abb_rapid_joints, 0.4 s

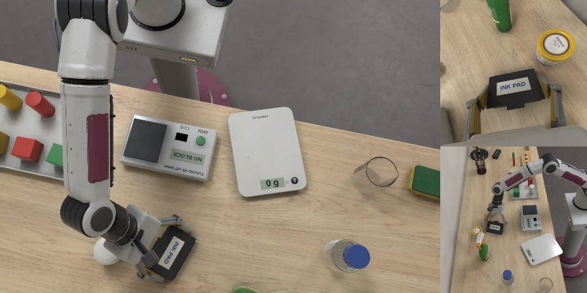R joints -8 48 72 35 52 -84, 686 219 18, 15 47 -87, 95 -30 0, 109. Camera 658 323 903, -27 -5 -96, -21 98 0
MoveAbsJ [-8.0,48.1,71.5,34.7,52.0,-84.4], vmax, fine, tool0;
g_MoveTo 109.3;

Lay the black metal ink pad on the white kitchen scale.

MoveAbsJ [-8.3,46.3,71.8,34.0,53.1,-83.1], vmax, fine, tool0;
g_MoveTo 101.6;
